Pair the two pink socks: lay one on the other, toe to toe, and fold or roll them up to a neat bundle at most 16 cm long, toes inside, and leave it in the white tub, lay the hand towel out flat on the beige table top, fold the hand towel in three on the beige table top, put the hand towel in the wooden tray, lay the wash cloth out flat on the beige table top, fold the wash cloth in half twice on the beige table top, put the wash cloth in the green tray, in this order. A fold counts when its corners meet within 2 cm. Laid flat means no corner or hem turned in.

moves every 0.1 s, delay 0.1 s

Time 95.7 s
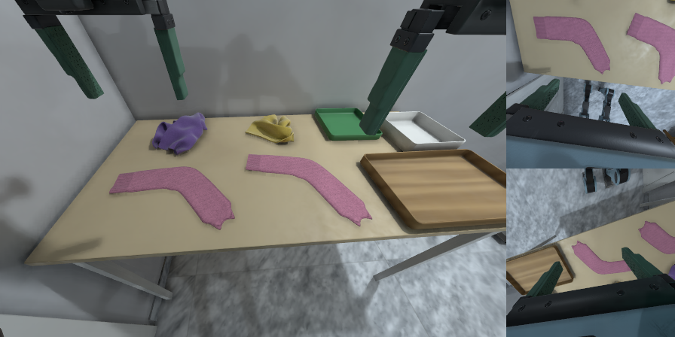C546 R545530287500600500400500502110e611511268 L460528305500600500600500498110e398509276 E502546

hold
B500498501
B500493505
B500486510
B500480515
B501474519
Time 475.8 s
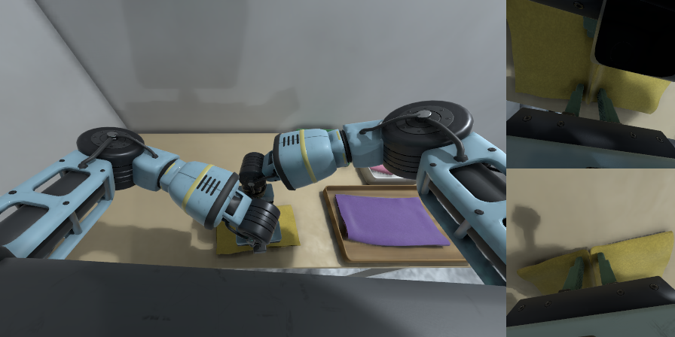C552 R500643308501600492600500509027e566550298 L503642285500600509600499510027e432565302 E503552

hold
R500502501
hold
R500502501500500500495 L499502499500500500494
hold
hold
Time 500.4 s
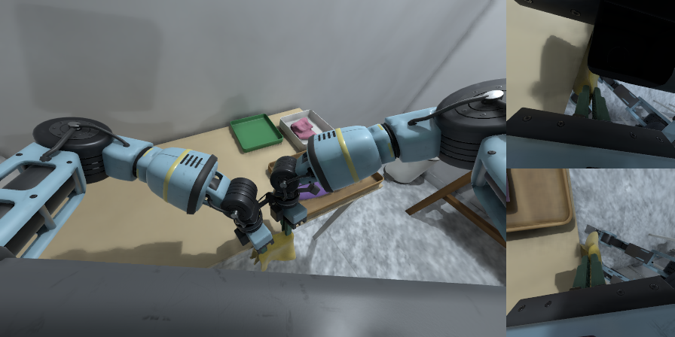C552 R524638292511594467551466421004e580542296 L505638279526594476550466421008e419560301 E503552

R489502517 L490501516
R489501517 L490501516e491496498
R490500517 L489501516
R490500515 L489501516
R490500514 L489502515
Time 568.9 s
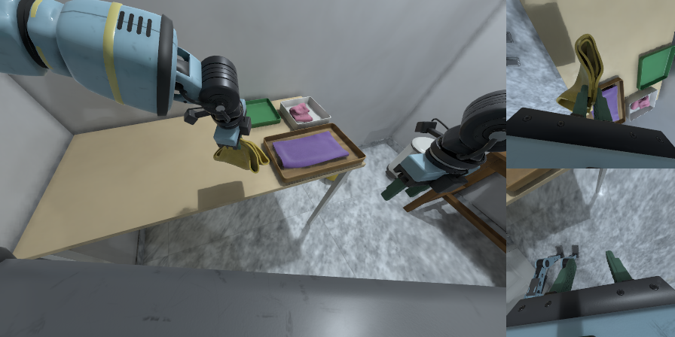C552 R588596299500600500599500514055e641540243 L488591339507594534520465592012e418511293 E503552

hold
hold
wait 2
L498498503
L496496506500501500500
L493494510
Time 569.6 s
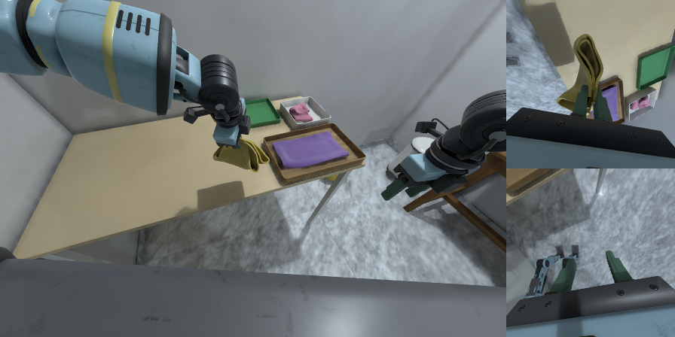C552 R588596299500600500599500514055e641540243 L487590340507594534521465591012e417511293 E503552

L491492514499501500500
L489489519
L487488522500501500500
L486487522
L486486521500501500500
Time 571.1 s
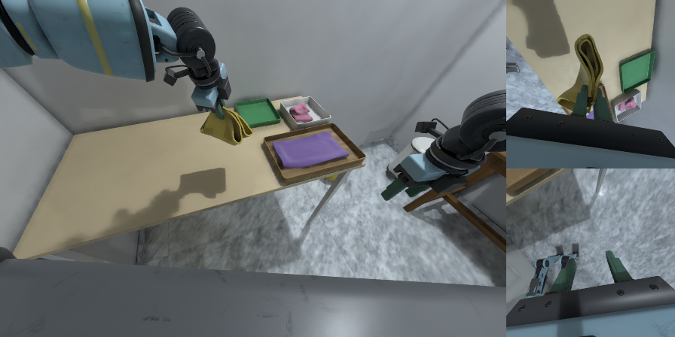C552 R588596299500600500599500514055e641540242 L476579359509594533523466591012e412514293 E503552

B511497496
B522493492
B533488488
B543485484
B551482481
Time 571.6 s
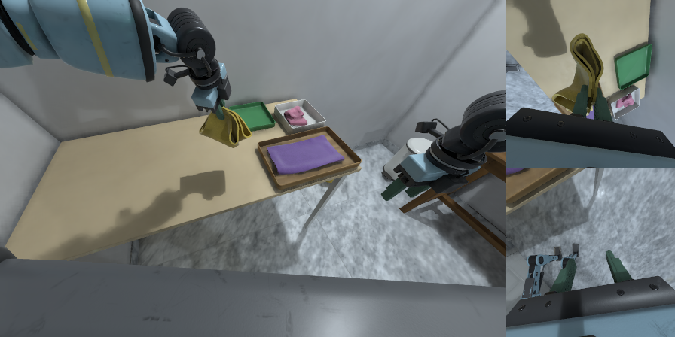C552 R588596299500600501599500514055e640540241 L476579359509594534523465591012e411514290 E503552

B556480480
B559479479
B560479478
B559479478
B555480479
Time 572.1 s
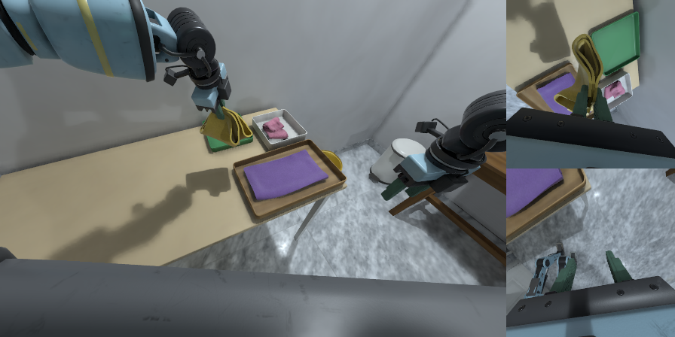C552 R588596299500600500599500514055e641540242 L476579358509594533523466591012e412514293 E503552

B549483482
B541485485
B532489488
B521493492
B510497496
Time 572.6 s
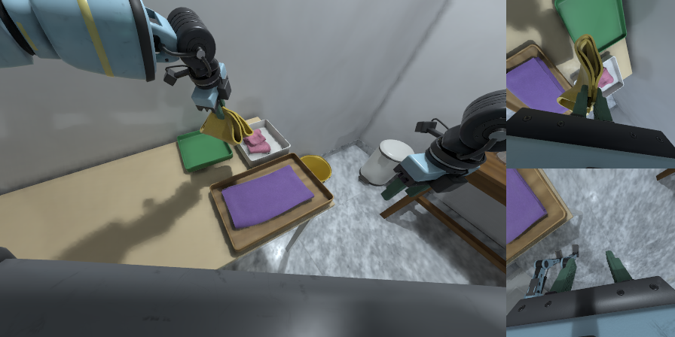C552 R588596299499600500599501515055e640539242 L476579358508594533523466591012e411514292 E503552

hold
hold
hold
hold
hold
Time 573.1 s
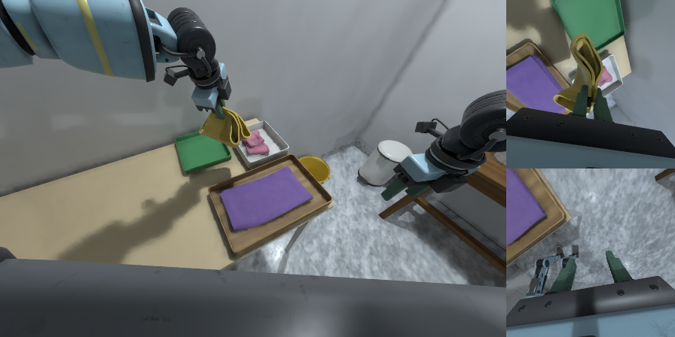C552 R588596299500600500599500514055e641540243 L476579359509594533523466591012e412514293 E503552

hold
hold
hold
hold
hold
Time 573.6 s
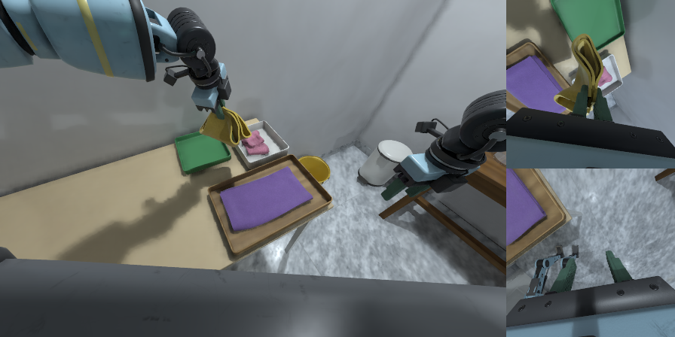C552 R588596299500600500599500514055e641540243 L476579358509594533523466591012e412514293 E503552

hold
hold
hold
hold
hold
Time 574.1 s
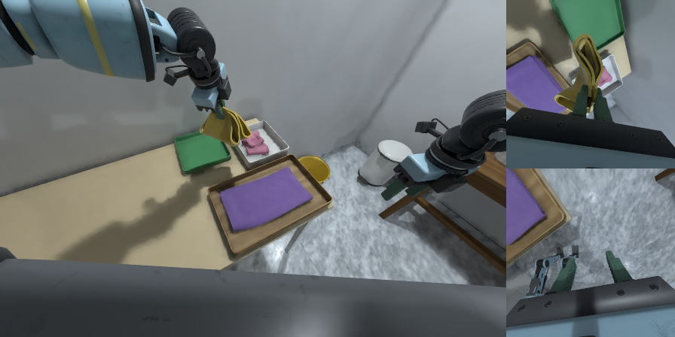C552 R588596299500600500599500514055e641540243 L476579358509594533523466591012e412514293 E503552

hold
hold
hold
hold
hold
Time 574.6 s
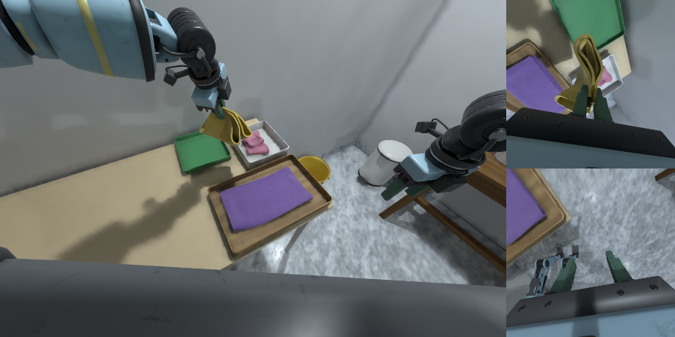C552 R588596299500600500599500514055e641540243 L476579358509594533523466591012e412514293 E503552

hold
hold
hold
hold
hold
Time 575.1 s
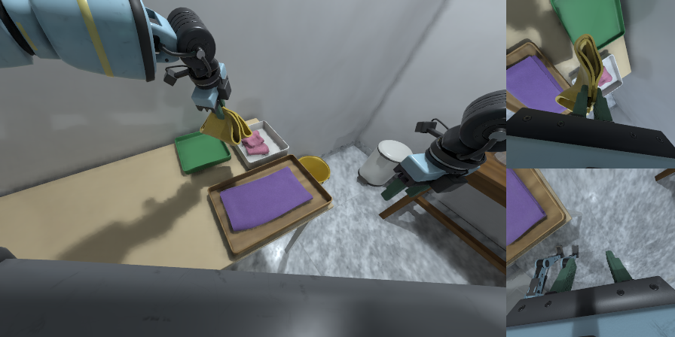C552 R588596299500600500599500514055e641540243 L476579358509594533523466591012e412514293 E503552

hold
hold
hold
hold
hold
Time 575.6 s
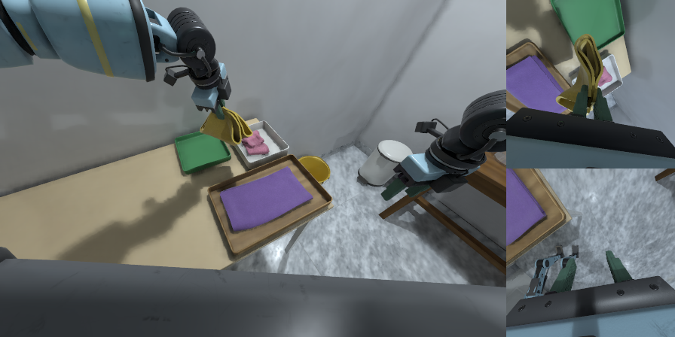C552 R588596299500600500599500514055e641540243 L476579358509594533523466591012e412514293 E503552

hold
hold
hold
hold
hold
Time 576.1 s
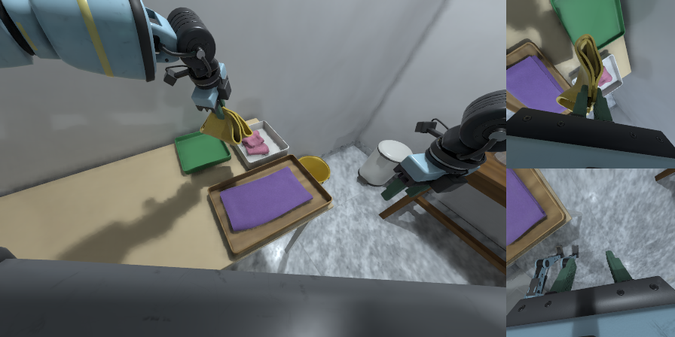C552 R588596299500600500599500514055e641540243 L476579358509594533523466591012e412514293 E503552

hold
hold
hold
hold
L499500501
L498500502500500500500
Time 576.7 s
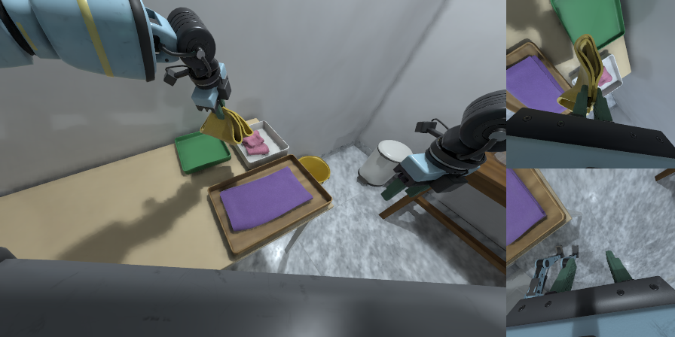C552 R588596299500600500599500514055e641540243 L476579359509594533523466591012e412514293 E503552

L496500505500499500500
L494499507501498500500
L491500510501498500500
L489501512501498500500
L488502514501497500500
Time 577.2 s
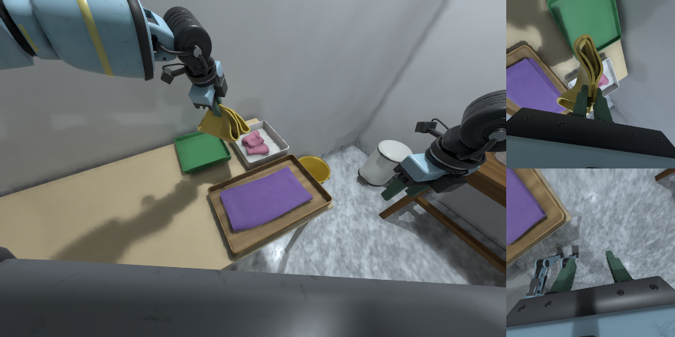C552 R588596299500600500599500514055e641540243 L472579362508594534520465591012e411514293 E503552

L487502516502497500500
L485504518502497500500
L484506519502496499500
L484507520502496499500
L484508520502496500500
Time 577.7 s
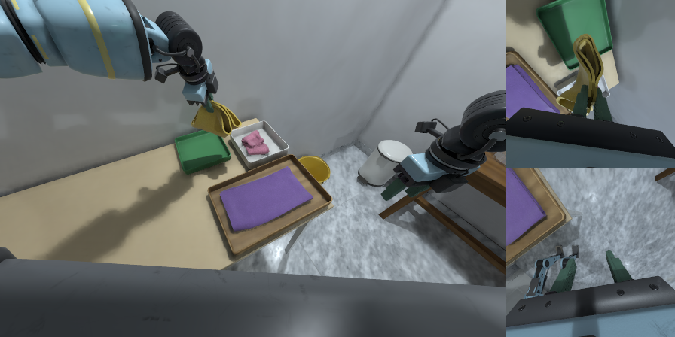C552 R588596299500600500599500514055e641540242 L464581372506592538514462591012e410518294 E503552

L485509521502495500500
L486509521503495500500
L485510520503496500500
L484511520503496500500
L485513519503496500500
